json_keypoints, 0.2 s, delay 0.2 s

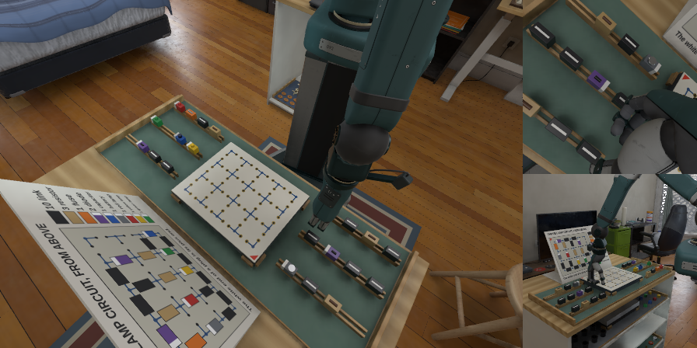R 460 130 94, -57 18 -80, 76 -24 -60, 22, tips 15 34 124, 23 69 100, 5 73 105. Base. Camera 785 68 599, -53 -20 -83, -43 90 5
{"arm": {"points": [528.7, 108.4, 190.2, 443.7, 135.1, 107.0, 476.0, 125.0, 81.6], "thumb": [15.1, 33.7, 124.4], "index": [22.8, 69.5, 99.6], "middle": [4.9, 72.5, 104.9]}, "base": [0.0, 0.0, 0.000]}

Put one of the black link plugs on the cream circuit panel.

{"arm": {"points": [513.2, 117.8, 183.5, 426.4, 137.5, 100.3, 459.3, 130.1, 74.9], "thumb": [15.7, 33.7, 124.2], "index": [22.8, 69.6, 99.7], "middle": [4.9, 72.7, 104.9]}, "base": [0.1, 0.0, 0.000]}
